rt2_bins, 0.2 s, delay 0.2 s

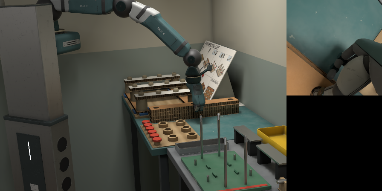R 261 -591 30, 46 38 -80, -60 -53 -59, 19, tips 21 4 124, 20 36 110, 5 40 64. Base. Camera -1341 -1272 563, 83 49 -25, 49 -87 -6

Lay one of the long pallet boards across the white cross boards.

0 128 128 128 128 128 128 255 126 132 128 128 128 128 128 128 128 128 128 128
